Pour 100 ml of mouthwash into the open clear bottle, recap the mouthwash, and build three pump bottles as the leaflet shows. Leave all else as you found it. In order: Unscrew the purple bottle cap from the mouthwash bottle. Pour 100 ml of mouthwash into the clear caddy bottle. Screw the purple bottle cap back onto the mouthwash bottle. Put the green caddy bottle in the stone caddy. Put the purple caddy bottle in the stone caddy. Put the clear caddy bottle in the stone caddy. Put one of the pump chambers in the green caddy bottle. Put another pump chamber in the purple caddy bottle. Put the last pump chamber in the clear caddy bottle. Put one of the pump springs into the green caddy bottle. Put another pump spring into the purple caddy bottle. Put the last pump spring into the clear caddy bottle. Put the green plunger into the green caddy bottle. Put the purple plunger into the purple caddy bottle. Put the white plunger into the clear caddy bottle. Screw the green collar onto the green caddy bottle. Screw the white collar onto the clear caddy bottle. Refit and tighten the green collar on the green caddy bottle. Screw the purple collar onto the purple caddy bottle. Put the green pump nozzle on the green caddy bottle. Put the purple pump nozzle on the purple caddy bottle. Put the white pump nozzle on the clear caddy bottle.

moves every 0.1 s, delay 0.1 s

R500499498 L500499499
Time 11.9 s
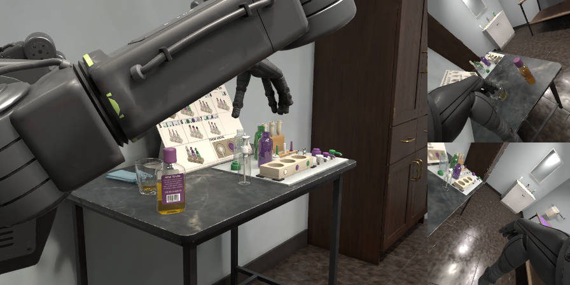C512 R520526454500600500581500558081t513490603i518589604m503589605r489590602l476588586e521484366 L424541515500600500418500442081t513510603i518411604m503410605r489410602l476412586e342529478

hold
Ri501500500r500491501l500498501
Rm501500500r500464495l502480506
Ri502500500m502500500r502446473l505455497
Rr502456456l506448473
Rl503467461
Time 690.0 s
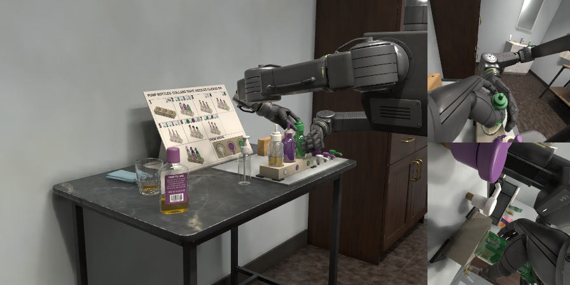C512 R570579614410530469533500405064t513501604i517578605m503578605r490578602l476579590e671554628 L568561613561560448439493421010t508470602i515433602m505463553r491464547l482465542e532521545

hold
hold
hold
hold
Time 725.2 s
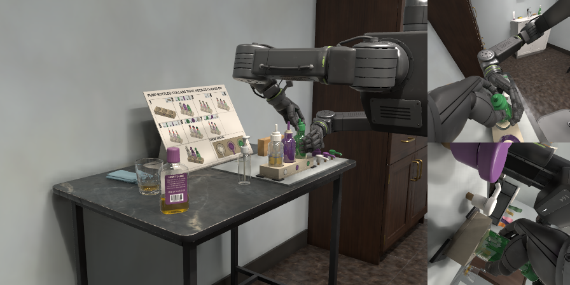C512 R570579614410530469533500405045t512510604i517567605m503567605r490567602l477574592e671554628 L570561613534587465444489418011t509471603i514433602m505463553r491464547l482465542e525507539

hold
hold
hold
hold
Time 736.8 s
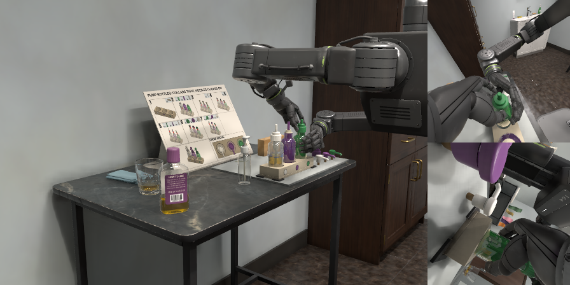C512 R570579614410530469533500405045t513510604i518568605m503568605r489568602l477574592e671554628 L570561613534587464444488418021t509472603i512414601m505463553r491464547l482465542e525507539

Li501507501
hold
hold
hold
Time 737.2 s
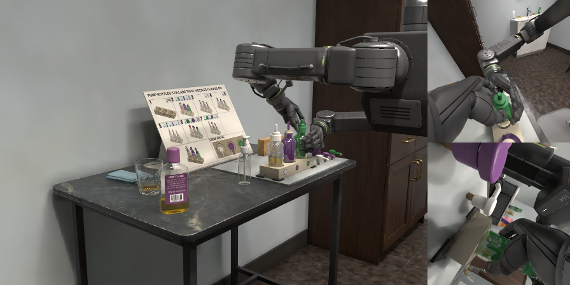C512 R570579614410530469533500405045t513510604i518568605m503568605r489568602l477574592e671554628 L570561613533587464444488418018t509472603i513421602m505463553r491464547l482465542e525507539

hold
hold
hold
hold
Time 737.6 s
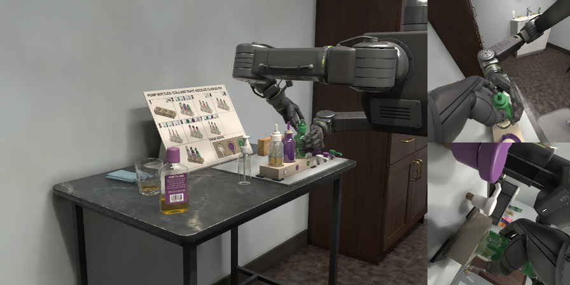C512 R570579614410530469533500405045t513510604i518568605m503567605r489568602l477574592e671554628 L570561613533587465444488418018t509472603i513421602m505463553r491464547l482465542e525507539

hold
hold
hold
hold
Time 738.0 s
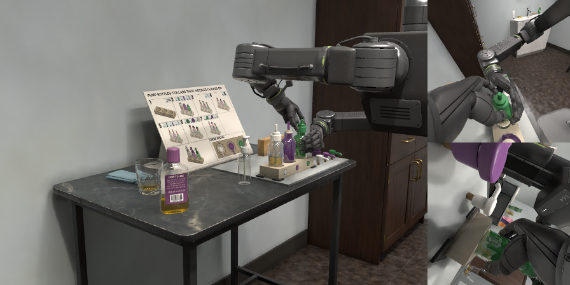C512 R570579614410530469533500405045t513510604i518568605m503567605r489568602l477574592e671554628 L570561613533587465444488418018t509472603i513421602m505463553r491464547l482465542e525507539

hold
hold
hold
hold
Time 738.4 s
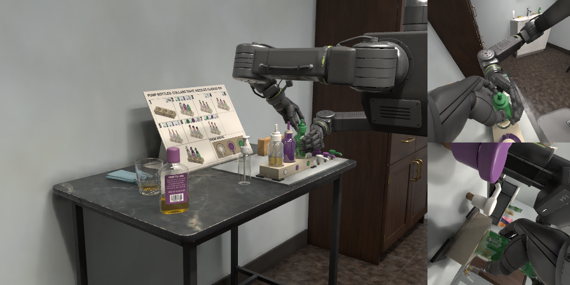C512 R570579614410530469533500405045t513510604i518568605m503567605r489568602l477574592e671554628 L570561613533587465444488418018t509472603i513421602m505463553r491464547l482465542e525507539

hold
hold
hold
hold
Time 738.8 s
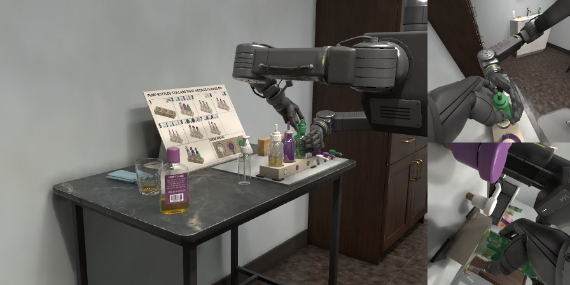C512 R570579614410530469533500405045t513510604i518568605m503567605r489568602l477574592e671554628 L570561613534587465444488418018t509472603i513421602m505463553r491464547l482465542e525507539

hold
hold
hold
hold
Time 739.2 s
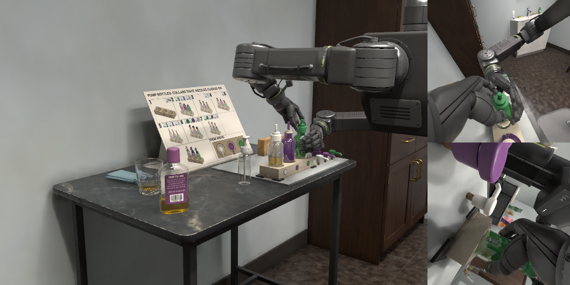C512 R570579614410530469533500405045t513510604i518568605m503567605r489568602l477574592e671554628 L570561613533587465444488418018t509472603i513421602m505463553r491464547l482465542e525507539

hold
hold
hold
hold
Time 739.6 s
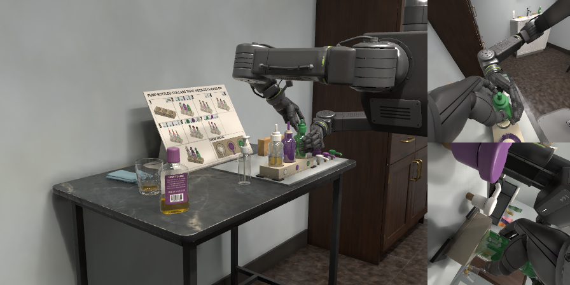C512 R570579614410530469533500405045t513510604i518568605m503567605r489568602l477574592e671554628 L570561613533587465444488418018t509472603i513421602m505463553r491464547l482465542e525507539

hold
hold
hold
hold
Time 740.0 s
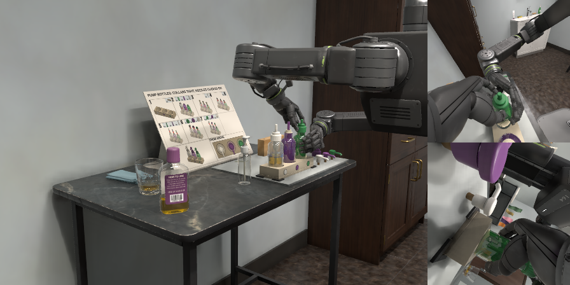C512 R570579614410530469533500405045t513510604i518568605m503567605r489568602l477574592e671554628 L570561613534587465444488418018t509472603i513421602m505463553r491464547l482465542e525507539

hold
hold
hold
hold
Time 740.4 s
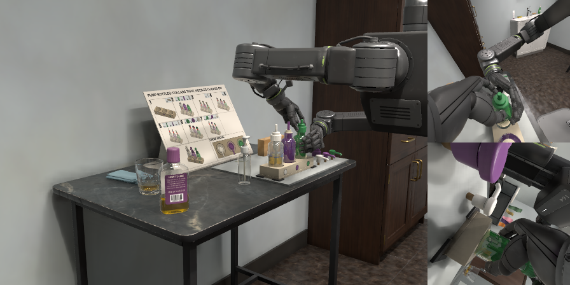C512 R570579614410530469533500405045t513510604i518568605m503567605r489568602l477574592e671554628 L570561613533587465444488418018t509472603i513421602m505463553r491464547l482465542e525507539

hold
hold
hold
hold
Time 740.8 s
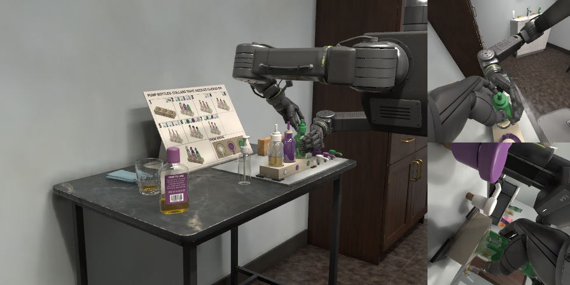C512 R570579614410530469533500405045t513510604i518568605m503567605r489568602l477574592e671554628 L570561613533587465444488418018t509472603i513421602m505463553r491464547l482465542e525507539

hold
hold
hold
hold
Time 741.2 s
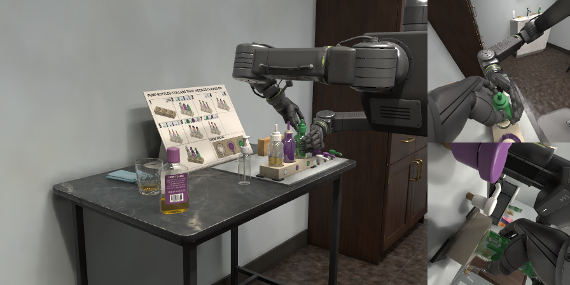C512 R570579614410530469533500405045t513510604i518568605m503567605r489568602l477574592e671554628 L570561613533587465444488418018t509472603i513421602m505463553r491464547l482465542e525507539

hold
hold
hold
hold
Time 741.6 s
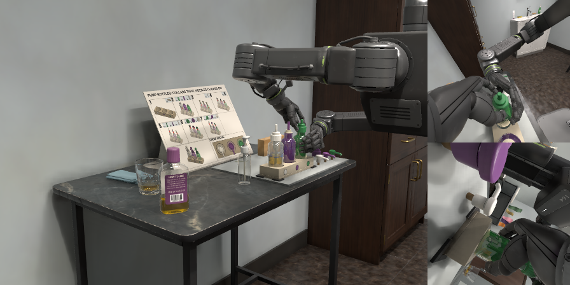C512 R570579614410530469533500405045t513510604i518568605m503567605r489568602l477574592e671554628 L570561613534587465444488418018t509472603i513421602m505463553r491464547l482465542e525507539

hold
hold
hold
hold
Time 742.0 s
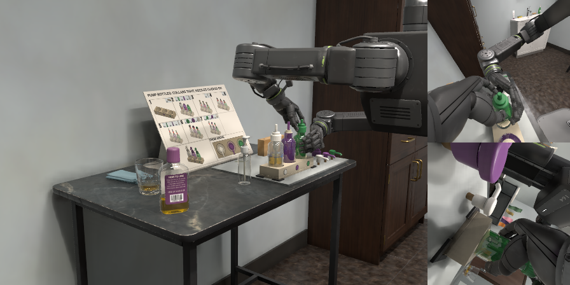C512 R570579614410530469533500405045t513510604i518568605m503567605r489568602l477574592e671554628 L570561613533587465444488418018t509472603i513421602m505463553r491464547l482465542e525507539

hold
hold
hold
L501500498
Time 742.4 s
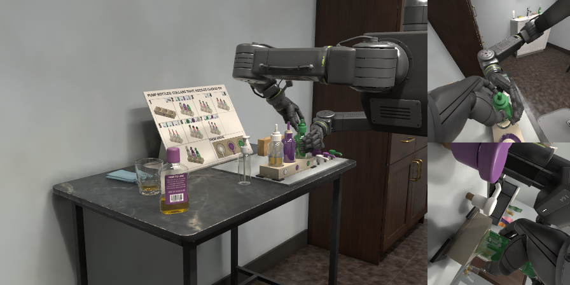C512 R570579614410530469533500405045t513510604i518568605m503567605r489568602l477574592e671554628 L570561613533587465444488418018t509472603i513421602m505463553r491464547l482465542e525507539

L502501497
L502502497
L501502497
L501502497
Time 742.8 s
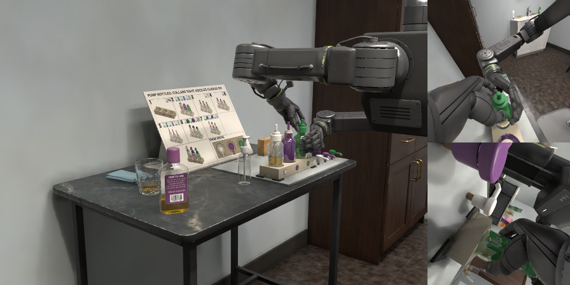C512 R570579614410530469533500405045t513510604i518568605m503567605r489568602l477574592e671554628 L570562612533587465444488418018t509472603i513421602m505463553r491464547l482465542e525507539

hold
hold
hold
L500499499
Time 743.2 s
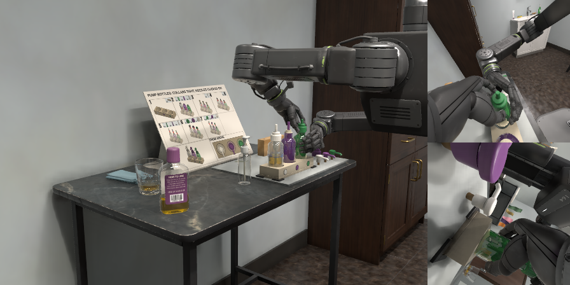C512 R570579614410530469533500405045t513510604i518568605m503567605r489568602l477574592e671554628 L570562612533587465444488418017t509472603i513421602m505463553r491464547l482465542e524507538

Li502502502
Li504514503
Li504515503
hold
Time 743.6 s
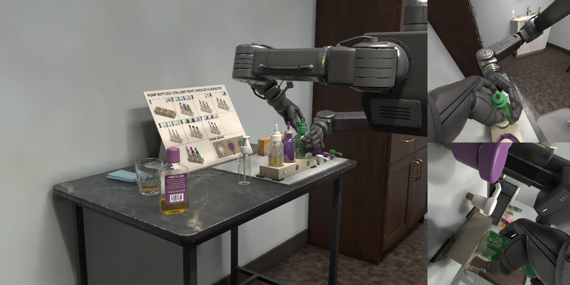C512 R570579614410530469533500405045t513510604i518568605m503568605r489568602l477574592e671554628 L570562612534587464444488418013t508472603i517430605m505463553r491464547l482465542e525507539

Li501509500
Li500512499
Li500514498
Li499515497
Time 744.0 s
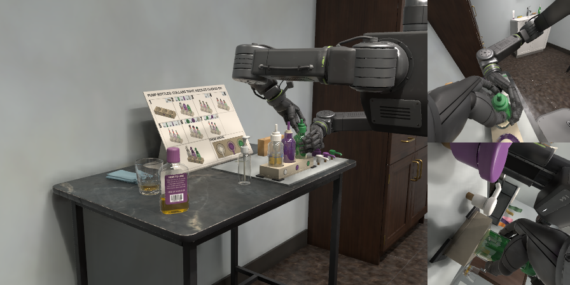C512 R570579614410530469532500405045t512511604i518568605m503568606r489569602l477574592e671554628 L570562612534587465444488418014t508475604i518435606m505463553r491464547l482465542e525507539

Rr501500500 Li499514497
Li498512497
hold
hold
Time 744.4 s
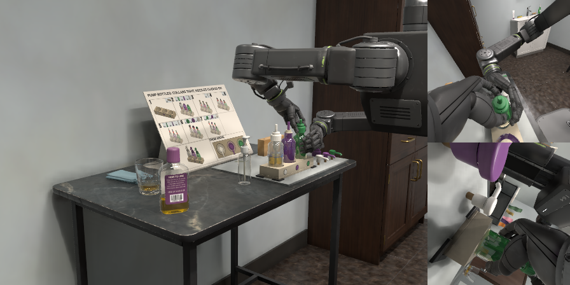C512 R570579614410530469532500405045t512511604i518568605m503568606r490569602l477574592e671554628 L570562612534587465444488418015t507478604i517438605m505463553r491464547l482465542e525507539

hold
hold
hold
hold
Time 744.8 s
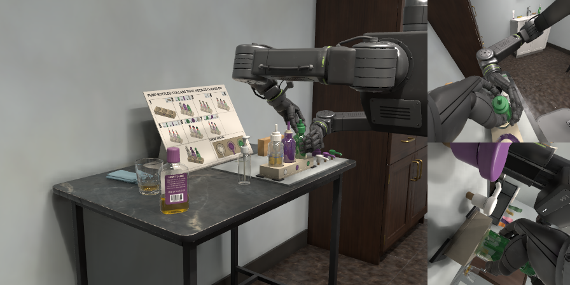C512 R570579614410530469533500405045t512511604i518568605m503568606r490569602l477574592e671554628 L570562612534587465444488418015t507478604i517439605m505463553r491464547l482465542e525507539

hold
hold
hold
hold
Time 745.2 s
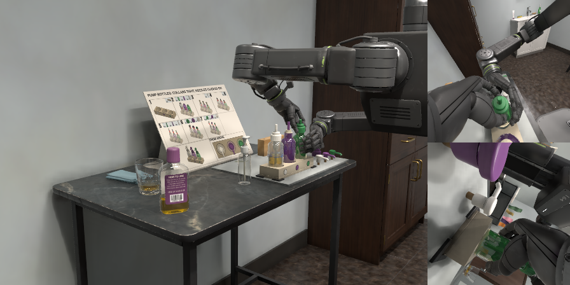C512 R570579614410530469533500405045t512511604i518568605m503568606r490569602l477574592e671554628 L570562612534587465444488418015t507478604i517439605m505463553r491464547l482465542e525507539

hold
hold
hold
hold
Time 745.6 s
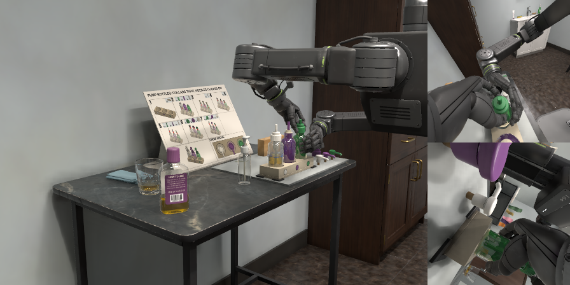C512 R570579614410530469533500405045t512511604i518568605m503568606r490569602l477574592e671554628 L570562612534587465444488418015t507478604i517439605m505463553r491464547l482465542e525507539

hold
hold
hold
hold
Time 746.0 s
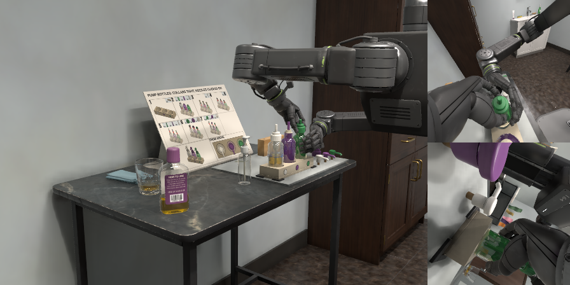C512 R570579614410530469533500405045t512511604i518568605m503568606r490569602l477574592e671554628 L570562612534587465444488418015t507478604i517439605m505463553r491464547l482465542e525507539

hold
hold
hold
hold
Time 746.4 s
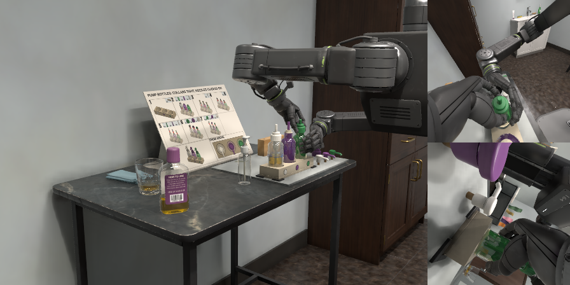C512 R570579614410530469533500405045t512511604i518568605m503568606r490569602l477574592e671554628 L570562612534587465444488418015t507478604i517439605m505463553r491464547l482465542e525507539

hold
L502499498
L503499497
L503499499
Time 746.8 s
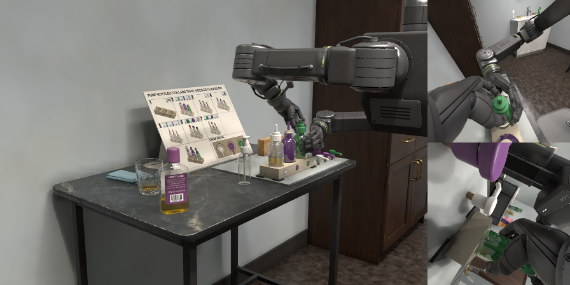C512 R570579614410530469533500405045t512511604i518568605m503568606r490570602l477574592e671554628 L571562612533587465444488418015t506478604i517439605m505463553r491464547l482465542e525507539

L501499500
L499499501
L497499501
L496499500
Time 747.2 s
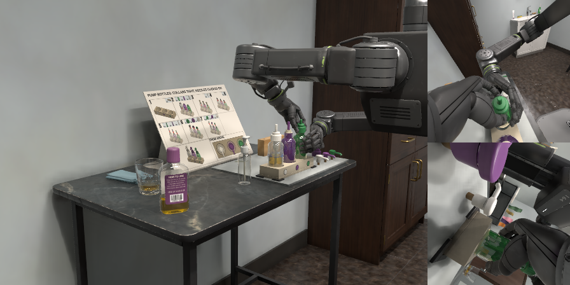C512 R570579614410530469533500405045t512511604i518568605m503568606r490570602l477574592e671554628 L571562613533587464444488418015t506478604i517439605m505463553r491464547l482465542e525507539

L496499498
L497499496
L499499494
L501499494
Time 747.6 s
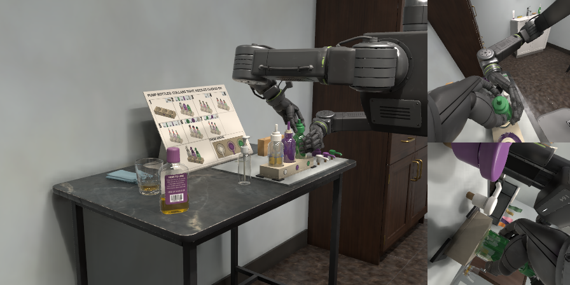C512 R570579614410530469533500405045t512511604i518568605m503568606r490570602l477574592e671554628 L570562612534587465444488418015t506478604i517439605m505463553r491464547l482465542e524507538

L503499495
L504499497
Rr499500500 L504499499
L502500500
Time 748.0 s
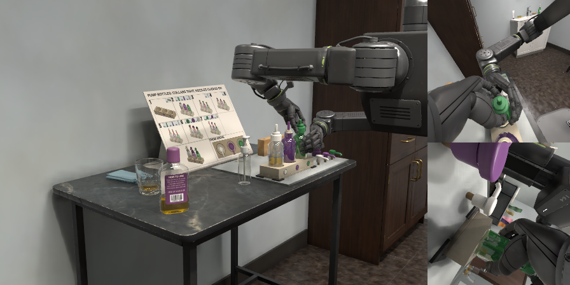C512 R570579614410530469533500405045t512511604i518568605m503569606r490570602l477574592e671554628 L571562611533587465444488418015t506478604i517439605m505463553r491464547l482465542e524507538

L499500501
hold
hold
hold
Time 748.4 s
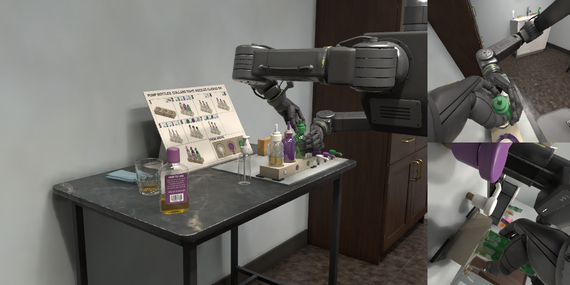C512 R570579614410530469533500405045t512511604i518568605m503569606r489571603l477574592e671554628 L570562612534587464444488418015t506479604i517439605m505463553r491464547l482465542e525508539

R500499499
hold
hold
hold
